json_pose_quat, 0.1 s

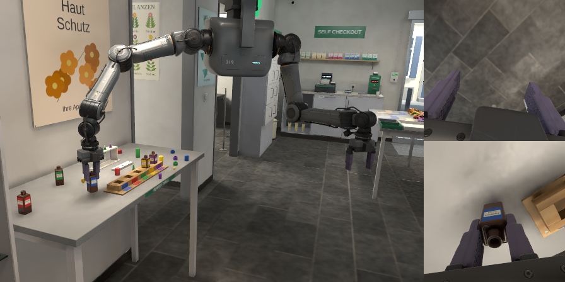R 239 -704 965, 0 0 -100, -54 84 0, 33. L 465 419 1028, 0 0 -100, 0 -100 0, 94. Base. Camera 1679 -572 1473, -94 25 -24, 25 97 3
{"right": {"position": [0.239, -0.704, 0.965], "rotation": [0.001, 0.279, -0.960, 0.001], "gripper": 0.033}, "left": {"position": [0.465, 0.419, 1.028], "rotation": [0.000, 1.000, 0.000, 0.000], "gripper": 0.094}, "base": [0.000, 0.000, 0.000]}

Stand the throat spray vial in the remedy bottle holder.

{"right": {"position": [0.221, -0.672, 0.984], "rotation": [0.001, 0.342, -0.940, 0.002], "gripper": 0.000}, "left": {"position": [0.465, 0.420, 1.027]}}
